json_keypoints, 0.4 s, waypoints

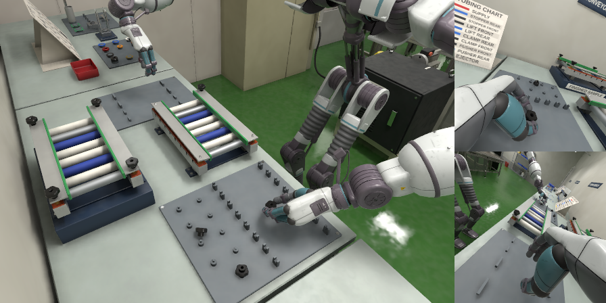R 671 -430 126, 0 0 -100, 0 100 0, 52, tips 21 22 153, 34 94 155, 9 94 154. L 627 366 37, 19 -75 -63, -97 -25 1, 14, tips 22 -34 153, 23 -82 154, 9 -56 78. Base. Camera 1034 774 723, -40 -64 -66, -85 53 0
{"right": {"points": [671.4, -429.3, 245.7, 671.5, -465.6, 125.8, 671.3, -393.8, 125.5], "thumb": [21.3, 21.8, 152.9], "index": [33.8, 93.9, 154.9], "middle": [9.0, 93.9, 154.1]}, "left": {"points": [603.6, 456.1, 113.4, 610.4, 362.0, 37.3, 643.2, 370.7, 37.1], "thumb": [21.6, -34.2, 152.9], "index": [23.0, -81.6, 154.3], "middle": [8.7, -55.5, 78.3]}, "base": [0.0, 0.0, 0.000]}

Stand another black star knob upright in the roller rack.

{"right": {"points": [671.2, -429.6, 245.6, 671.2, -465.8, 125.7, 671.0, -394.1, 125.5], "thumb": [21.3, 22.0, 152.9], "index": [33.7, 93.2, 154.8], "middle": [8.9, 93.2, 154.0]}, "left": {"points": [603.2, 454.7, 110.1, 616.8, 362.5, 33.8, 636.1, 367.6, 33.7], "thumb": [22.9, -50.7, 148.7], "index": [25.3, -66.4, 150.3], "middle": [8.7, -55.6, 78.2]}, "base": [-0.2, -0.1, 0.000]}
